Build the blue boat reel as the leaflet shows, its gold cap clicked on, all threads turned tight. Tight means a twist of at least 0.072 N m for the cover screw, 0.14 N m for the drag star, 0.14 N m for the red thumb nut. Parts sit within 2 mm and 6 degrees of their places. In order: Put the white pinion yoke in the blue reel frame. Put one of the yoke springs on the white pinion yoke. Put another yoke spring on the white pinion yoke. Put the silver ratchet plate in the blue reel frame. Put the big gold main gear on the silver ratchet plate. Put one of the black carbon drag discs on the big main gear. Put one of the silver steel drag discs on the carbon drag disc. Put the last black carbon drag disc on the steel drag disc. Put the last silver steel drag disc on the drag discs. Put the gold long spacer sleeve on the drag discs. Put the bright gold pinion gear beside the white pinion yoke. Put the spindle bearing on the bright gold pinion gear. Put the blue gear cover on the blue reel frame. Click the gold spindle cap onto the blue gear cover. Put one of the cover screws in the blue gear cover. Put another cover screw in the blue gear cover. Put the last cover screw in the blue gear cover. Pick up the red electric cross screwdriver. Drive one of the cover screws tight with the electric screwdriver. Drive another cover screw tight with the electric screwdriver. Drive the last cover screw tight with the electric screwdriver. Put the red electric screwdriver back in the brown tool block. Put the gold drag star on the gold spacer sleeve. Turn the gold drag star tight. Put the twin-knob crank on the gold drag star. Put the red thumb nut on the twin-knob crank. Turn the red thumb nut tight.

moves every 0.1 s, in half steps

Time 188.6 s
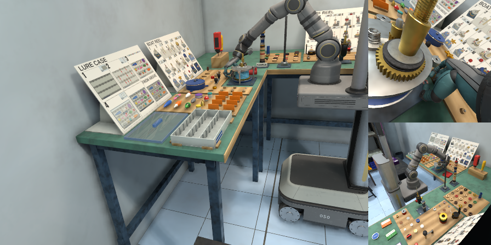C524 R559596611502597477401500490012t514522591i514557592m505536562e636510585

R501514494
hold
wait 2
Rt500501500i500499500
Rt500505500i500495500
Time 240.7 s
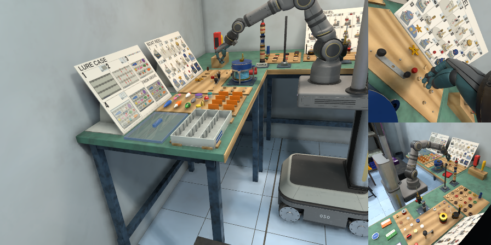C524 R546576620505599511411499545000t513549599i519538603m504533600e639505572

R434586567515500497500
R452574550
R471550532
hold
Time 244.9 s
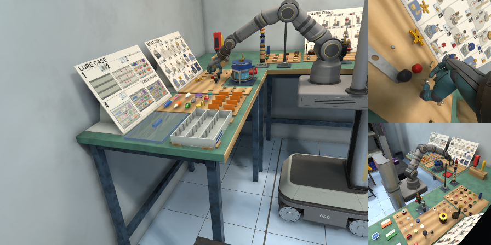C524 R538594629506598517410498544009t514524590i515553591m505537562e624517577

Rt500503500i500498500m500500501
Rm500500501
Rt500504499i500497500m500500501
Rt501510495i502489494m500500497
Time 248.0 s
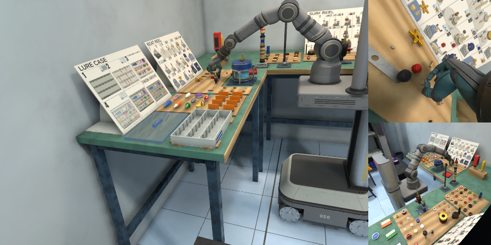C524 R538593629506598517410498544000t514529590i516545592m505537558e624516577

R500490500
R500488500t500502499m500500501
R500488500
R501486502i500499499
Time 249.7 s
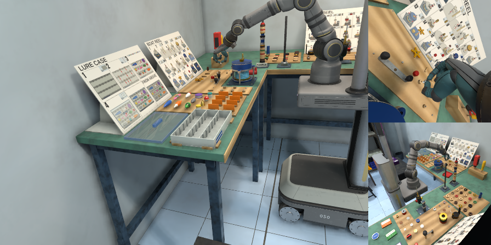C524 R546573613505598517410497544000t514529590i516545592m505537558e639505568

R557448398
R557456396
R559470395
R559484392501502497500
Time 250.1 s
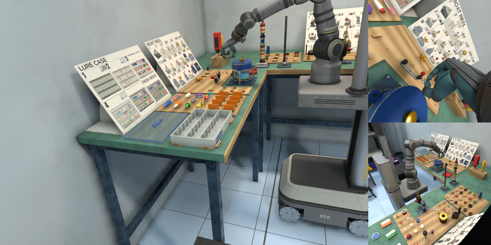C524 R555566597505598517410497544000t514529590i516545592m505537558e652500566

R555504397
R547524410
R533544439
R518556466
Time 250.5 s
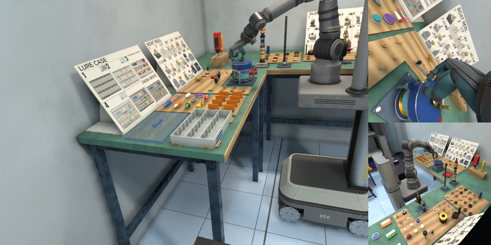C524 R562568582506598517410497545000t514529590i516545592m505537558e660498567

R507546486
R502528496
hold
hold
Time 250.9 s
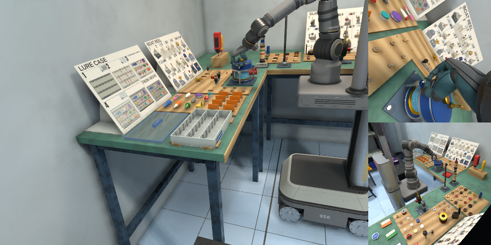C524 R563574580506598517410498544000t514529590i516545592m505537558e658498566

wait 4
R499500503
hold
hold
R499502506
R500504507
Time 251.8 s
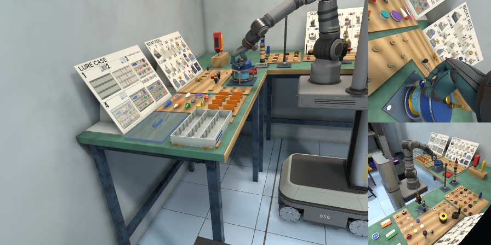C524 R563574581506598517410498545000t514529590i516545592m505537558e658498566

R501506509
R501506509
hold
hold
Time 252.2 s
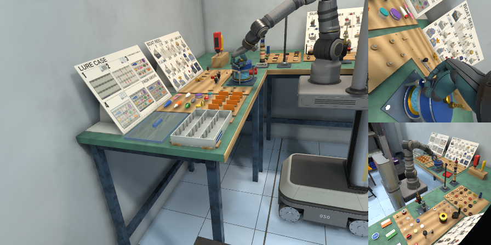C524 R563575582506598517410498545000t514529590i516545592m505537558e658498566

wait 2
R500498500
R500496500
R500498500
R500500500
hold
R500502500
hold
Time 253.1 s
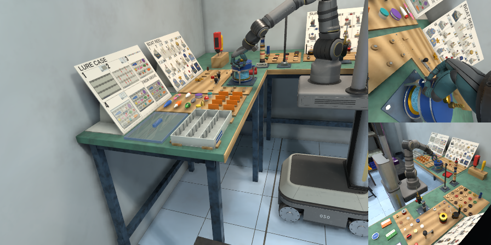C524 R563575581506598517410498545000t514529590i516545592m505537558e658498566

R501504502
hold
R499504503
hold
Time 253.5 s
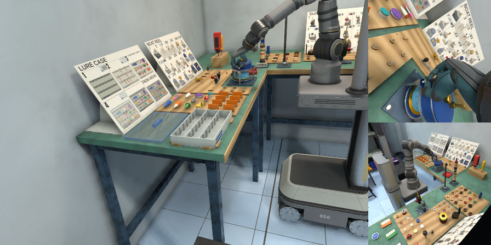C524 R563576581506598517410498544000t514529590i516545592m505537558e658498566

R498504501
hold
hold
R501502502
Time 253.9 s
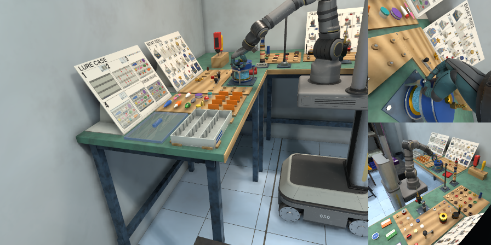C524 R563576581506598517410498545000t514529590i516545592m505537558e657498565

hold
hold
hold
hold
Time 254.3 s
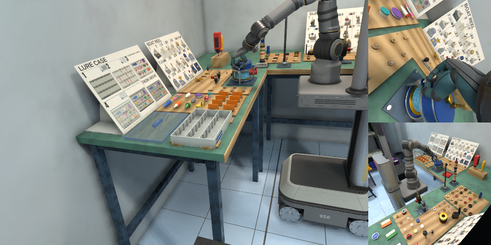C524 R563576581506598517410498544000t514529590i516545592m505537558e658498565

hold
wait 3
R501498502
R502500503
R502500503498498501500
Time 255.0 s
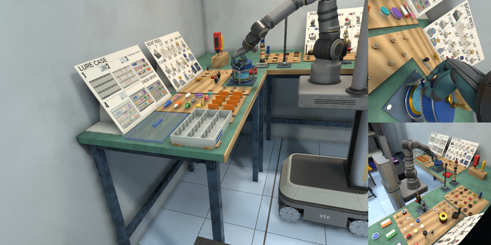C524 R564576581506598517410498544000t514529590i516545592m505537558e658498565

hold
R499502503
R499504503
hold
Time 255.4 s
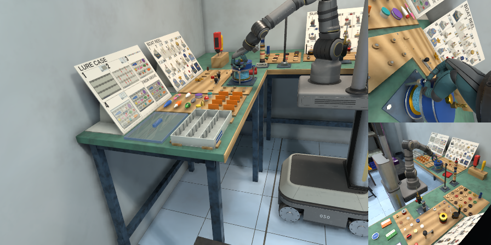C524 R564577582506598517410498544000t514529590i516545592m505537558e658498566

hold
hold
Rt501501500i500499500
Rt500499500i500501500
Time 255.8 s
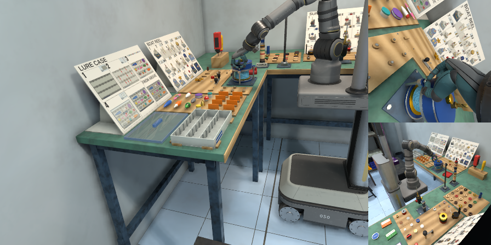C524 R564577582506598517410498544000t514529590i516545592m505537558e658498566

hold
Rt500498500i500502500
Rt500497500i500503500
Rt500496500i499504500
Rt500498500
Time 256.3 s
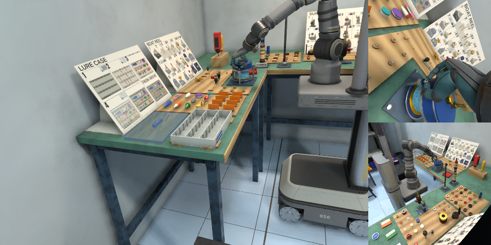C524 R564577582506598517410498544005t514526590i515549592m505537558e658498566

Rt500499500
Rt500501500i500501500
R501500502
R501496502
R501492502
R499486503
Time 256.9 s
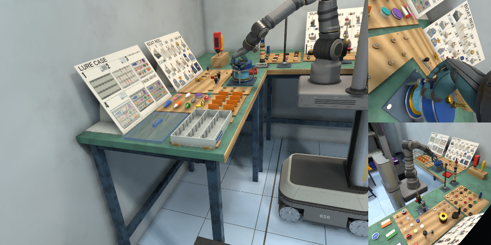C524 R564576582506598517410498544005t514526590i515550592m505537558e658498566

R499480503
R498480501i499502500m500500501
Ri500502500m500500502
hold
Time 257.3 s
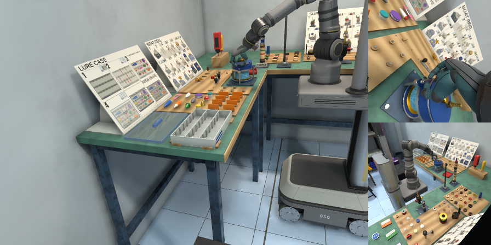C524 R564574582506598517410498544006t514526590i515552592m505537560e659498566

Rm500500502
Rt501500500m500500502
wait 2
R501496502m500500501
R501488502e500488500
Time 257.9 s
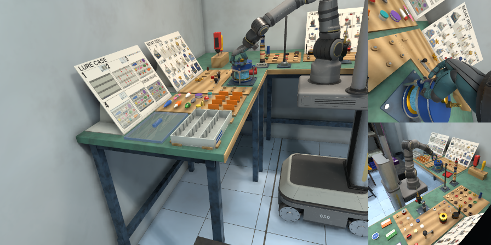C524 R564573582506598517410498544006t515526590i515552592m505537562e659498566

R501474502e500474500
R500458500e499458498
R498442501e500448500
R499432503e503442501
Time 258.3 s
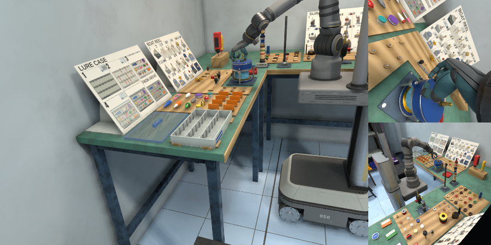C524 R564567581506598517410498544006t515526590i515552592m505536562e660493566

R499430503e501440502
R501434502e501440502
R501438502e500440500
R499440503e499440498
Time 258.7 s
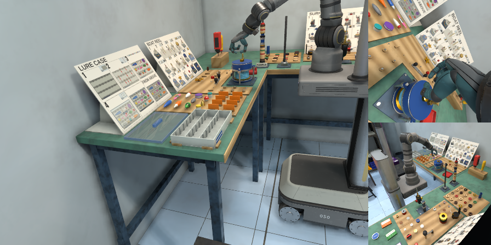C524 R564557582506598517410498544006t515526590i515552592m505536562e660484567

R499438503e500440500
R499438503e500440500
R499440503e500440500
R500440500e499440498
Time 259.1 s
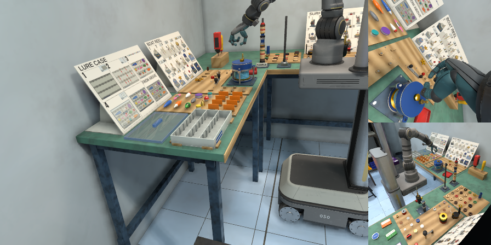C524 R564547582506598517410498544006t515526590i515552592m505536562e660474567

R500442500e497440499
R500440500e497440499
R499440503e497440499
R499446503e496440498
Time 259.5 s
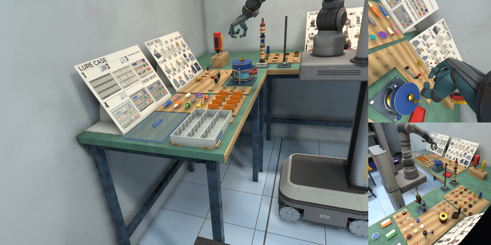C524 R564538582506598517410498544006t515526590i515552592m505536562e660465567

R499458503e493446497
R500474500
hold
hold
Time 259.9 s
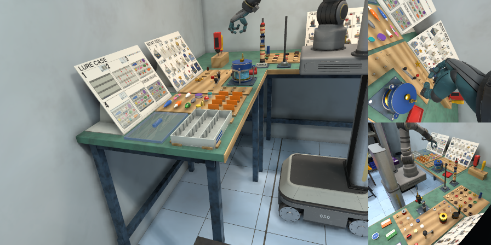C524 R564534581506598517410498544006t515526590i515552592m505536562e659458566

hold
R499498503
R499498503
hold
R499500503t500498500i500502500
R492514517500492500500
R484534537500482500500
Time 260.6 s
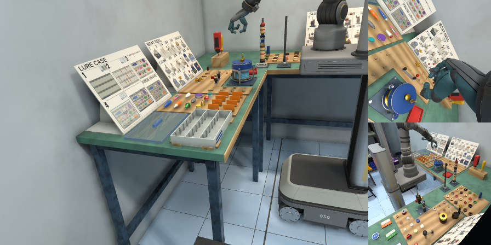C524 R564534582505598517410498543008t515525590i515554592m505537562e659458566

R478554556499466498500
R474566569499454498500
R471570575500448500500e443512519
R471570578501448502500e442516542
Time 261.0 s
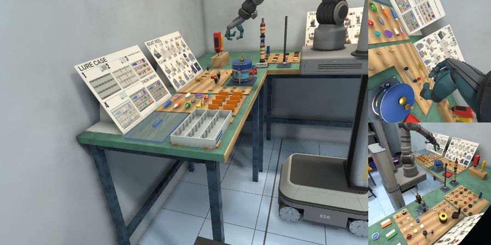C524 R560543590504598517403500523009t515524590i515554592m505537562e653460566

R471568578502450503500e444520570
R473570577499450503500e449528595
R472574580499444503500e455540625
R471578585498440504500e461556648
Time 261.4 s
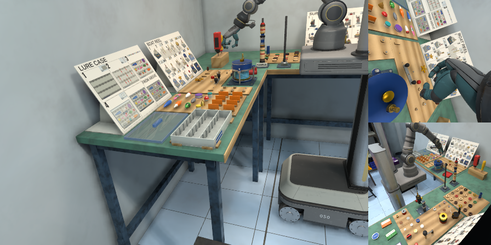C524 R556555601500598518400500496009t515524590i515554592m505537562e644463578

R464582592498432504500e466578663
R458584599496428505500
R456588603496424505500
R456594605498424504500
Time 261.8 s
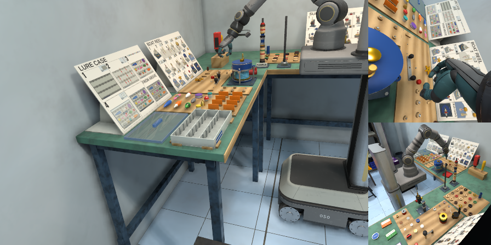C524 R550568615493598516408500460009t515524590i515554592m505537562e637477601

R458598606498424504500
R462600604499426503500
R472594587499438503500
R482582566501452502500
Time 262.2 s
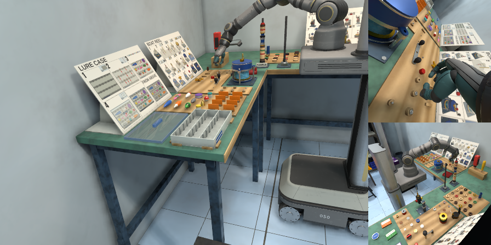C524 R544583629486598510431497428009t515524590i515554592m505537562e629503615

R491558540
R495532521503486501500
hold
hold
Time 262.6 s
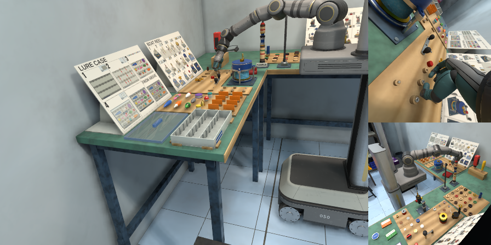C524 R543591634485598509440498420009t515524590i515554592m505537562e625516615

hold
R500498500500500500500
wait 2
R499512498
R499522496t500503500i500498500
R499522496t500502500i500498499m500500499
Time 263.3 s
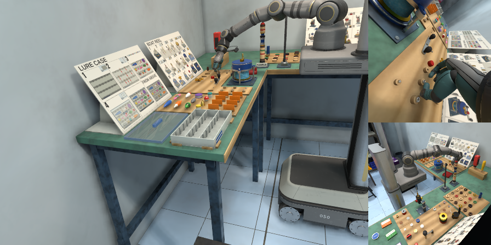C524 R543592634484598509441498420008t515524590i515554592m505537562e624517615

R499514498i500498500m499500500
Ri500498499m500500499
Rm500500499
Rt500499500i500499500m500500501
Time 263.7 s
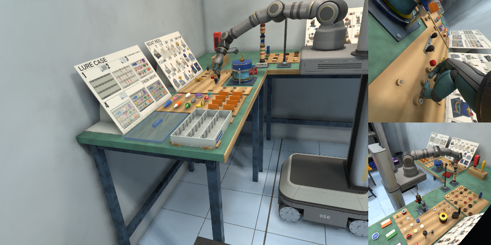C524 R542594634484598509441498420006t515526590i515552591m505536562e624519615

Rt500500499i500499500m500500499
Rt500501500i500501500m500500501
Ri500501500
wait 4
R502498499
hold
hold
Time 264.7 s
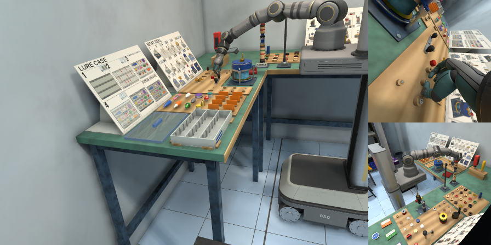C524 R542594634485598509441498420005t515527590i515552591m505536562e624518615

hold
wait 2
R498500501
hold
hold
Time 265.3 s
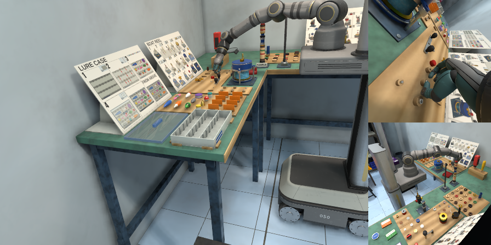C524 R542594634484598509441498420005t515527590i515552591m505536562e624519615

hold
hold
Rt500504500i500496500
hold
Ri500495500
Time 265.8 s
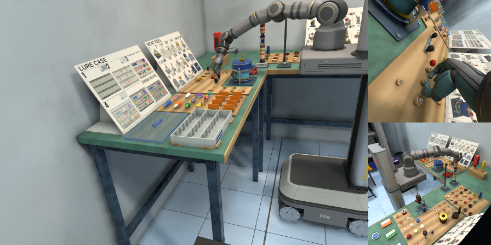C524 R542594634484598509441498420002t515529590i515550591m505536562e624519615

Rt500498500i501495500
Ri501495500
Ri501495500
Rt500501500i500499500
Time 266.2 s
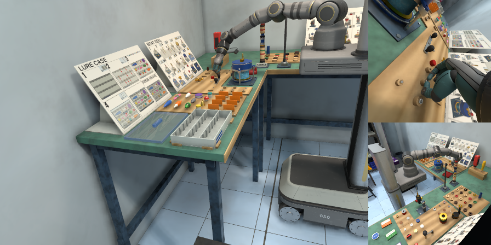C524 R542594634484598509441498420001t515527590i516545592m505536562e624519615

Rt500503499i500499499m500500498
Rt500504499i500500499
Rt500504499i500498499m500500497
Rm500500497
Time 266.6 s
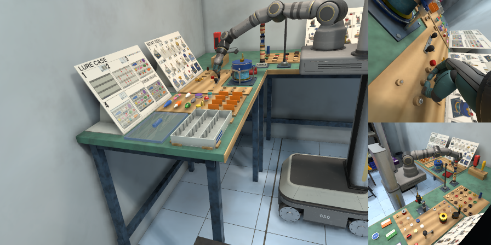C524 R542594634484598509441498420000t514529590i516545592m505537560e624519615

hold
Rm500500498
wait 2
R500496500
R501494502
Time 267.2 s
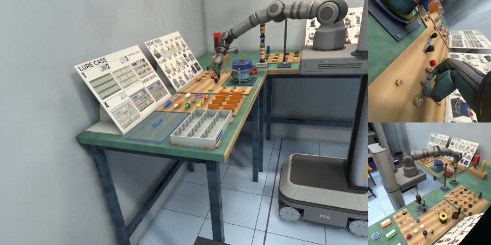C524 R542594634485598509441498420000t514529591i516545592m505537557e624519615

R501492502t501502499
R501490502m500500501
R500488500
R500486500t500502499i500498499
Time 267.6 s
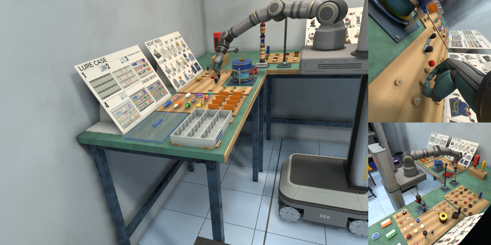C524 R542592634484598509441498420000t515528591i516545592m505536558e624518615

R500486500
R500486500
hold
hold
